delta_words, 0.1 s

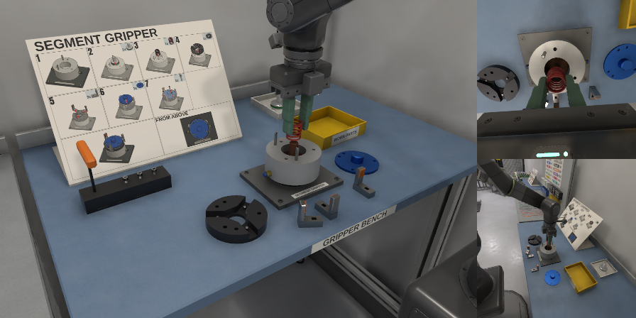R 116 328 684, 0 100 0, 84 0 54, 29. Base. Camera 459, 1 51 86, 100 -1 0

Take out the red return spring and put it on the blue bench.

R left 9 up 9 near 4 close 27 B500500500
